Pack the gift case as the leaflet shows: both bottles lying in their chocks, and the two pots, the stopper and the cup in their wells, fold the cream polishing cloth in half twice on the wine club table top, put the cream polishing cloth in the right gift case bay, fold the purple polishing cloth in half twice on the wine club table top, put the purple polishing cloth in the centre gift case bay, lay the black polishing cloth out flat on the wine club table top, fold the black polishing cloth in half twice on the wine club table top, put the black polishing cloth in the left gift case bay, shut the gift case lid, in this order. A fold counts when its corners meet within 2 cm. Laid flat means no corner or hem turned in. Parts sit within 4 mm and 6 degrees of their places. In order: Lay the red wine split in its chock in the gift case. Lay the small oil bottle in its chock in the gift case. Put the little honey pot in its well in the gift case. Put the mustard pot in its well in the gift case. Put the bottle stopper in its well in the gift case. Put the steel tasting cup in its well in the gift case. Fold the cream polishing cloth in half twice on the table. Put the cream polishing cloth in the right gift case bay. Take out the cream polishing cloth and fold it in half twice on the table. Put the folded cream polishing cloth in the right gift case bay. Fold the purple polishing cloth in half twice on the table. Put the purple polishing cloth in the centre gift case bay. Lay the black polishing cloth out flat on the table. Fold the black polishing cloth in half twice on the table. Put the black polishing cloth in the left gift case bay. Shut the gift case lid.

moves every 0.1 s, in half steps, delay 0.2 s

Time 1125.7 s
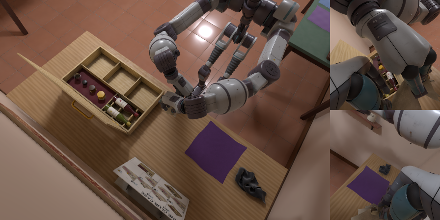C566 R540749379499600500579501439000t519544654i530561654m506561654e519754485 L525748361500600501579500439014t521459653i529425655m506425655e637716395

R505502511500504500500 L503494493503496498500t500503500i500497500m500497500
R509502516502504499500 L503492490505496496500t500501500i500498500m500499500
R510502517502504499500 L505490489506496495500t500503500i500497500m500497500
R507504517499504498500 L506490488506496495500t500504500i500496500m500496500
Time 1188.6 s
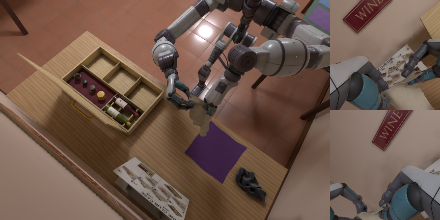C566 R546719355580503440440500420000t521546653i529566655m506566654e520785503 L566711347510599491560501580000t522450652i530431654m506432653e689671395

R498500501
R495502504i500501500
R492504506t500498500i500505500m500505501
R489506505501500502500t500500499i500504500m500503501 L500498500
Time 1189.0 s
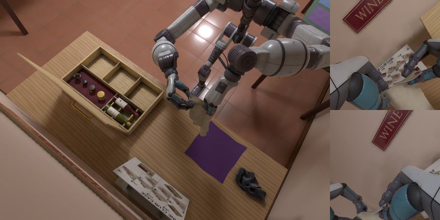C566 R546719355580503440440500420000t521546653i529566655m506566654e520785503 L566711347510599491560501580000t522450652i530431654m506432653e689671395

R487506509502502503500t500497500i500506500m500506500 L502496499500502500500
R484508516502504503500t500499500i500502500m500502500 L502494499499504498500
R482510523502506506500t500496501i500504500m500505500 L502492499499506498500
R481510528503506508500t500498500i500502500m500502500 L500490500499508498500
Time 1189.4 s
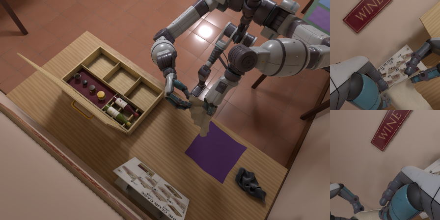C566 R544720357579505439439500421006t521545653i529571654m506571654e519785504 L566711347510599491561501579000t522450652i530431654m506432653e689671395

R481508531504508509500t500495500i500505500m500505500 L503490500500510497500
R478510531504508509500t500499500i500501500m500501500 L504490499500510497500
R481510528504508509500t500496500i500504500m500503500 L504488499499510498500
R481510526504508509500t500499500i500501500m500501500 L503488500499510498500
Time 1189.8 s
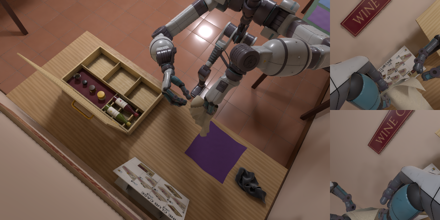C566 R540723362576511435435498424013t521541653i529575654m506575654e516786510 L566709347512599490566500575000t522450652i530431654m506432653e690671395

R486510522501508514500t500495500i500505500m500505500 L501486504497512500500
R490514520497508520500t500493500i500507500m500507500 L502484506496514501500
R496514515492510523500t500492500i500508500m500508500 L502480506495518504500
R503514510490510527500 L502478506496520505500
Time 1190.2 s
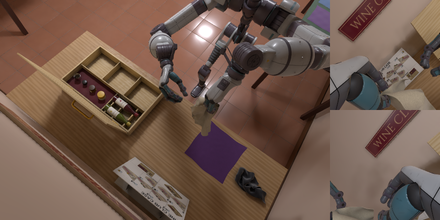C566 R536725367570518431431493428020t521538653i529578654m506578655e513787516 L567706347511599487571501570000t522450652i530431654m506432653e691671395

R506514508488510528500e501512519 L502478506495522506500e523504498
R506514508488510528500 L502478506495522506500e526502499
R506514508488510528500 L501478509495522506500
R507514510488510528500 L498480511495522506500
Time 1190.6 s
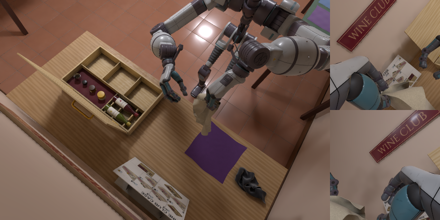C566 R535728369561525425429475434033t521532653i529585654m506585655e513789520 L567702348506598482581506559000t522450652i530431654m506432653e695672394

R506516508488510528500 L500480510495520506500
R506514508488510528500t501499500i500501500m500501500 L500478507496520505500
R506516508488510528500 L499476508496522505500
R506516508487510527500 L499478508496522508500
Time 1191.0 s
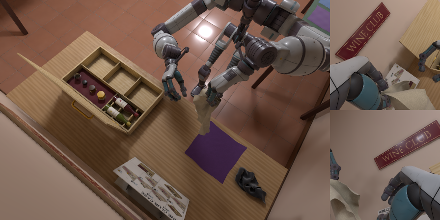C566 R536731371549530418432455442033t521531653i530585654m506585655e515794523 L567697350499598478588511546000t522450652i530431654m506432653e700674394

R505516506487510527500 L500478507496522508500
R505516506488512528500 L502478506495522506500
R505516506488512528500 L500478507495520506500e512508499
R506516508488510528500e520532510 L500478507495520506500e512506499
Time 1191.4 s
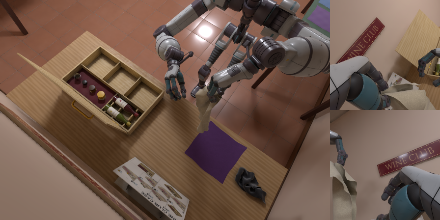C566 R536734372536532412438438452035t522531653i530586655m506586655e519800526 L566693352491596475594517531000t522450652i530431654m506432653e703676392

R506518508488510528500e521528512 L500478507496522505500
R506510508487510529500 L500474507495522506500
R507522507488510528500 L500482507496522505500
R506518508487510527500 L502478506495520506500
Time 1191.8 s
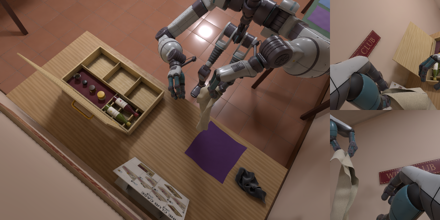C566 R537737374523530407449422462035t522531653i530586655m506586655e523806527 L566687354483595473596522515000t522450652i530431654m506433653e705678392

R506516508487510527500 L500478507495520506500
R506520508488510528500t500499500 L499480508495522506500
R506518508488510528500 L500480507496522505500
R506518508488510528500 L499480506496522505500
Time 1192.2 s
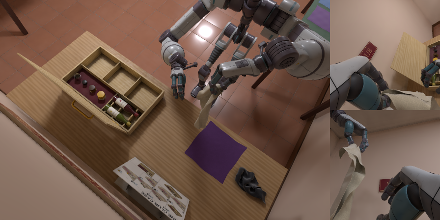C566 R538741376510525404464411473035t522531653i530586655m506586655e529814529 L566683355475593473597526500000t522450652i530431654m506433653e706681391

R505520506488510528500 L499480506495522506500
R504518505488512528500 L499478506495522506500e495508496
R506520505488512528500 L501480504496520505500
R506520505488510528500 L502478506496520505500
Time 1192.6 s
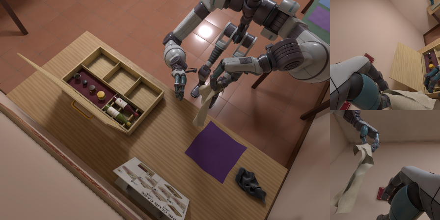C566 R538744377498518402482403482036t522530653i530586655m506586655e537821531 L565679356467591474594530484000t522450652i530431654m506433653e705685389

R508516504491510529500 L502484506496518505500
R510514500495512531500 L500488503498514504500
R515510497498516531500 L498494501500510503500
R518510494501518532500 L498494501500510503500
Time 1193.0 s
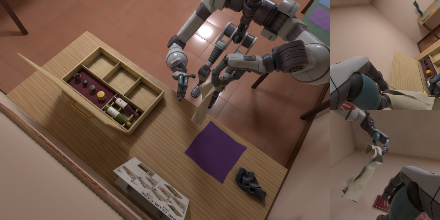C566 R539747378487510401501401490036t522530653i530586655m506586655e546827531 L565675358460589476590532470000t522450652i530431654m506433653e704687388

R520510493503518532500 L498496501500508503500
R518508494503516535500 L500496500501508502500
R516510496503516535500 L498496501500508500500
R518510494503516532500 L498498501500508500500
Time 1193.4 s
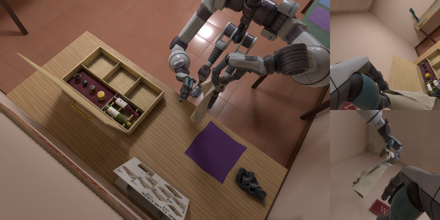C566 R542749377473506404523403487036t522530653i530586655m506586655e550829530 L565674358457588478587534465000t522450652i530431654m506433653e703689387

R518510494503516532500 L498498501501506502500
R520508493502518533500 L500496500500506503500
R520510493503518535500 L500496500500508503500
R520510493505516534500 L498496501500508503500
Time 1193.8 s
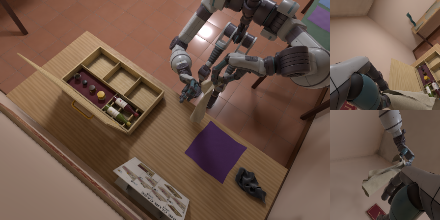C566 R545751376461500408544412482036t522530653i530586655m506586655e551830530 L564673358455587481585535460000t522450652i530431654m506433653e701690387

R515510494503516532500 L497498500501508502500
R517512493503516532500 L496498501500508500500
R517512493502516533500 L498496501500508500500
R517510493502518533500 L500494500500508503500
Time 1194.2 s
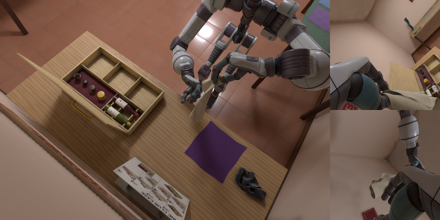C566 R549753375451491413560425474036t522530653i530586655m506586655e551830529 L564672358453587483582536455000t522450652i530431654m506433653e699691386

R520512493503518532500 L500496500500508503500
R520510493505516534500 L500498500501506502500e496498501
R515510494503516535500e481488501 L498498501501506502500
R514512495503516532500e486490501 L498498501500506500500
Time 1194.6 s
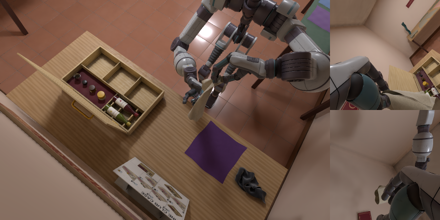C566 R552754374444480420572441464036t522530653i530586655m506586655e553830529 L564671358451586486579537451000t522450652i530431654m506433653e697692386

R512508496501510519500e490494500 L498500501500506500500
R503502498500504507500e492494499
Re494496502
R500500500e497498500
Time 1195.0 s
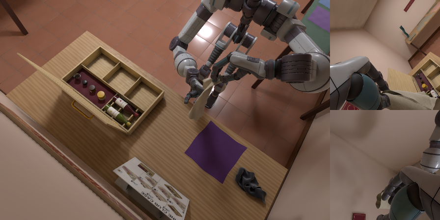C566 R555755373441470425578456456036t522530653i530586655m506586655e550829529 L563671359450586488577537448000t522450652i530431654m506433653e696692386

Re497500500 L500500500
hold
hold
hold
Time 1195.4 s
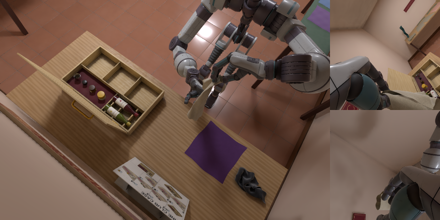C566 R555756373441470425578456456036t522530653i530586655m506586655e550828529 L563671359450586488577537448000t522450652i530431654m506433653e696692386

hold
L500498500
hold
hold
hold
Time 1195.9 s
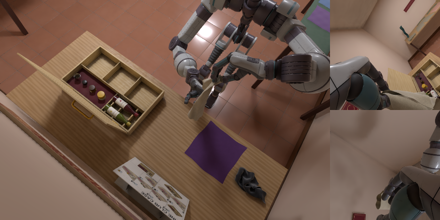C566 R555756373441470425578456456036t522530653i530586655m506586655e549828529 L563671359450586488577537448000t522450652i530431654m506433653e696692386

R506504498502506513500 L500498500498502501500
R514508495501514526500e489492498 L500496500500506503500
R515512494502518533500e489492495 L500496500500508503500
R517514493505518534500e485490496 L499498498501508502500
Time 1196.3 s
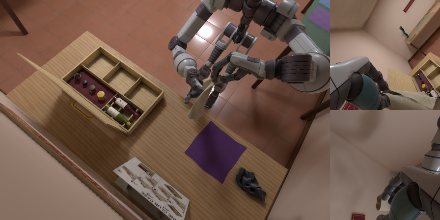C566 R555756373441467426580461454036t522530653i530586655m506586655e548828529 L563671359449585488576537447000t522450652i530431654m506433653e695692386

R514510492505518534500e475482496 L500498497501508502500
R515510494503516532500e472478495 L498496501501508502500
R514512495502516533500e472480495 L498496501500508503500
R514512495503516532500e476482495 L498496501498506501500
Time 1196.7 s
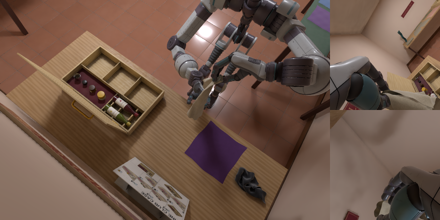C566 R559758371441454433580481443036t522530653i530586655m506586655e546826528 L563670359448585491572539442000t522450652i530431654m506433653e693693386

R509512496503514525500e482486496 L498498501500504500500
R506506495503508518500 L498496501500504500500
R503504498501504509500
R500500500
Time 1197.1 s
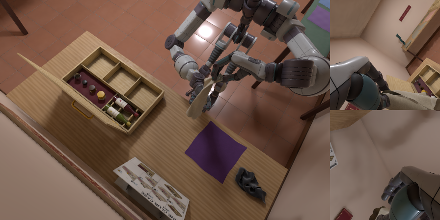C566 R561759371445444438575498434036t522530653i530586655m506586655e541822527 L563669359446584493569539439000t522450652i530431654m506433653e691693386

hold
hold
hold
hold
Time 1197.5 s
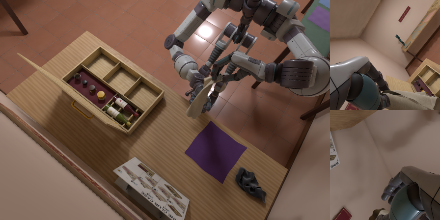C566 R561760371446443439575500433036t522530653i530586655m506586655e540822527 L563669359446584494569539439000t522450652i530431654m506433653e691693386

hold
hold
hold
hold
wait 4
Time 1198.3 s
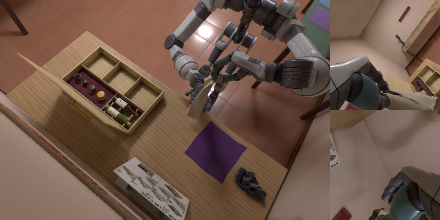C566 R561760371446443439575500434036t522530653i530586655m506586655e540821527 L563669359446584494569539439000t522450652i530431654m506433653e691693386

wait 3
L498502501500494500500
L495502504500488500500
L491500504500482500500
L489498505501480502500
L487500507498478501500
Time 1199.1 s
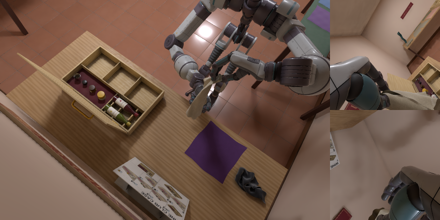C566 R561760371446443439575500434036t522530653i530586655m506586655e540822527 L562670359447584491572539443000t522450652i530431654m506433653e692693386

L489502505498476501500
L488500504500476500500
L488500504501476502500e523478508
L486500505498476501500
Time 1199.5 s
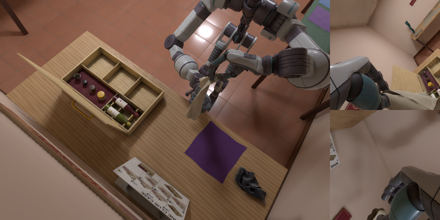C566 R561760371446443439575500434036t522530653i530586655m506586655e540822527 L560670360449584482580539455000t522450652i530431654m506433653e697691386

L487500507498476501500
L487500507500476500500
L488502504500476500500
L487502502498478501500
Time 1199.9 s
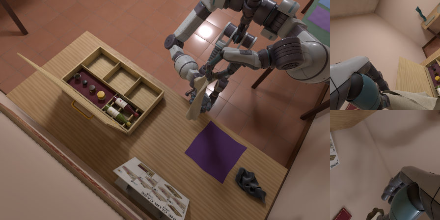C566 R562760371446443439575500434036t522530653i530586655m506586655e540821527 L557670360453584474587539470000t522450652i530431654m506433653e700686388

L487502502498478501500
L488500504500476500500e506466515
L486500505500476500500e503462518
L486500505498476501500
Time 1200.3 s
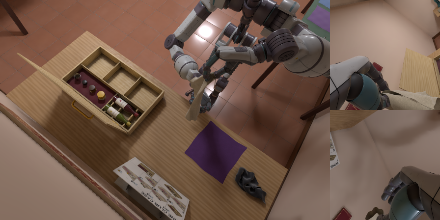C566 R561760371446443439575500434036t522530653i530586655m506586655e540822527 L555670360458584467591539484000t522450652i530431654m506433653e702682390

L486502505498476501500
L486498505498476501500
L487500507500476500500
L486500505499476498500
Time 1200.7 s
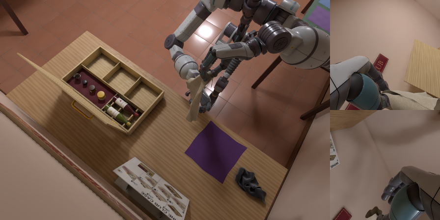C566 R561760371446443439575500434036t522530653i530586655m506586655e540822527 L552670361464584460592540500000t522450652i530431654m506433653e702675393

L486500505499478498500e484464519
L486500505500478500500
L488500504500476500500
L486502505500476500500
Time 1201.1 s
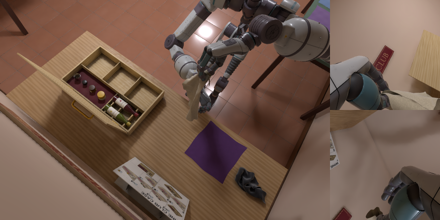C566 R561760371446443439575500434036t522530653i530586655m506586655e541821527 L550670362471584455591539515000t522450652i530431654m506433653e699668397

L485502503497476500500e468486511
L485502503497476500500e464496504
L485502503499476498500e462494505
L485496503500476500500
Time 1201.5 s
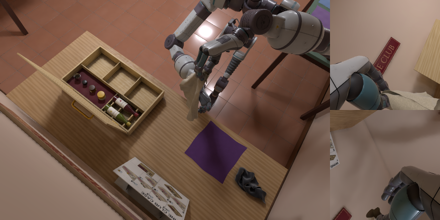C566 R562760371446443439575500434036t522530653i530586655m506586655e541821527 L547671362479584450587539530000t522450652i530431654m506433653e694663400

L486500505500476500500
L486502505499476498500
L485500506497476500500
L484502504500476500500
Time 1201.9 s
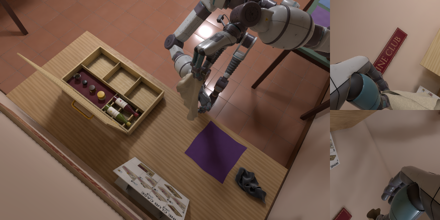C566 R562760371446443439575500434036t522530653i530586655m506586655e540822527 L545671363488584448580539545000t522450652i530431654m506433653e686661401

L486504501500478500500
L488502501499482498500e467482519
L493500500499488498500e477484516
L497498500
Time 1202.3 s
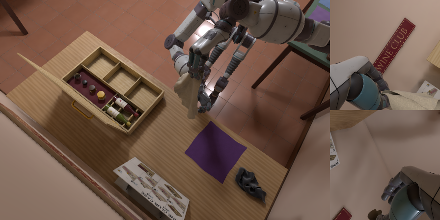C566 R561760371445443439575500433036t522530653i530586655m506586655e541822527 L542671363496584447572539557000t521450652i530431654m506433653e678658405

hold
R502500499
L500500500
hold
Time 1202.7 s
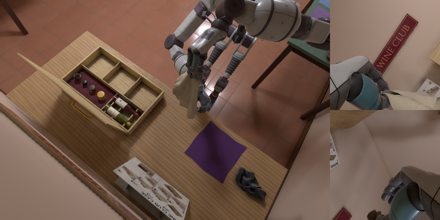C566 R562760371446443439575500434036t522530653i530586655m506586655e541822527 L542671363499584446570539560000t521450652i530431654m506433653e675656407

hold
hold
hold
hold
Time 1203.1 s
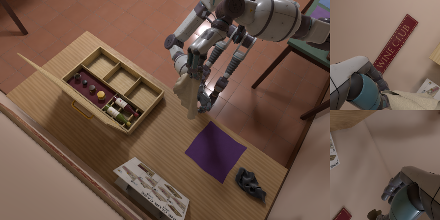C566 R562760371446443439575500434036t522530653i530586655m506586655e540821527 L542671363499584446570539559000t521450652i530431654m506433653e675656407

hold
R498496494497500502500
R498490487494498505500
R496488481490498507500t500501500i500499500m500499500
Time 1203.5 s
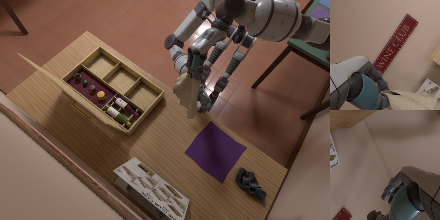C566 R562760371446443439575500434036t522530653i530586655m506586655e540821527 L542671363499584446570539559000t521450652i530431654m506433653e675656407

R494488477490498510500
R494486475490498510500t500503500i500498500
R493482473490496510500t500501500i500499500m500498500
R491484474489496508500t500502500i500499500m500499500
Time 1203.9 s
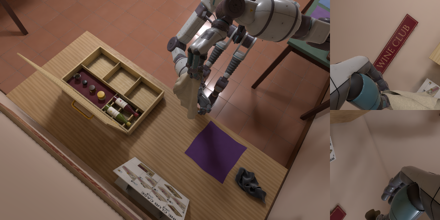C566 R561757367450436442576500435034t522531653i530585654m506585655e546824523 L542671363499584446570539559000t521450652i530431654m506433653e675656407

R491484474487496509500t500505499i500496499m500497499
R493486473488496511500t500501500i500499500m500499500
R493484473490498510500t500504499i500497499m500498499
R493484473490498510500t500499500i500502500m500501500
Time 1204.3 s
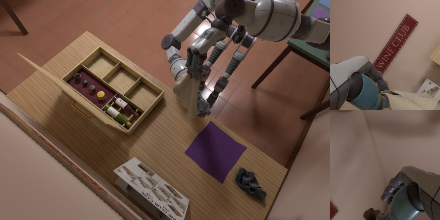C566 R560753362456428447577499437028t522534653i529582654m506583654e534812517 L541671363499584446570539559000t521450652i530431654m506433653e675656407

R494484475490496510500t500503500i500499500m500499500
R491482474490496510500t500498501i500501501
R493484473489496508500t500499500i500501500m500500501
R493482473489498508500t500504500i500498500m500498500
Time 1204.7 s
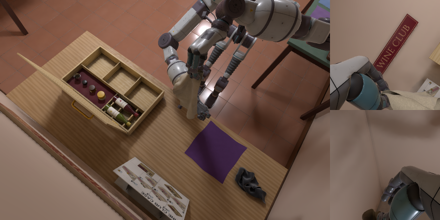C566 R559749356462421452579500438027t522536653i529582654m506583654e528802510 L542671363499584446570539559000t521450652i530431654m506433653e675656407

R494482475490498510500t499500500i501500500m500501500
R493478480t500504499i500497499m500499499
R491474484t500498500i500500501m500499500
R492474489m500499500
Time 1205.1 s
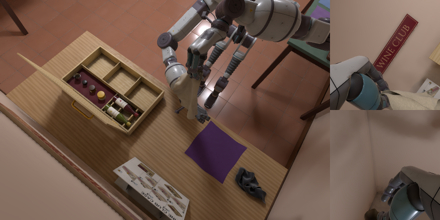C566 R557746351468415458580500440025t522537653i530582654m506582654e526794503 L542671363499584446570539559000t521450652i530431654m506433653e675656407

R490472490500500500500i500501501
R491472491
R493474490
R494480492
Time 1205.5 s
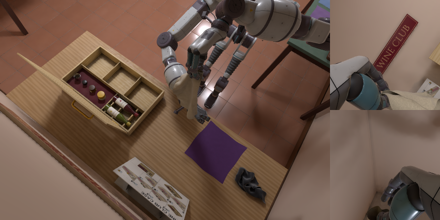C566 R556740349468415458580500440026t522535653i530582655m506581654e525790500 L542671363499584446570539559000t521450652i530431654m506433653e675656407

R495484494
R498490497
hold
hold
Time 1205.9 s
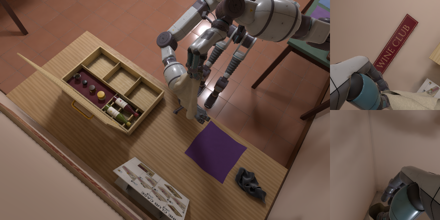C566 R555736347468415458580500440026t522535653i530582655m506581654e524787499 L542671363499584446570539559000t521450652i530431654m506433653e675656407

hold
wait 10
R498500501t500501500i500498499m500498500
Rt500502500i500497499m500499500
R497502502t500500501i500498500
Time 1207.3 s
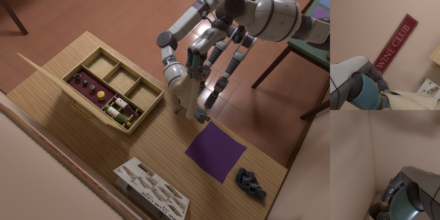C566 R555736347468415458580500440026t522535653i530582655m506581654e524787499 L542671363499584446570539559000t521450652i530431654m506433653e675656407

Rt500503500i500497500m500497500
R497500502t500504500i500497500m500496500
Rt500505500i500496500m500496500
R497498502t500504500i500496500m500495500
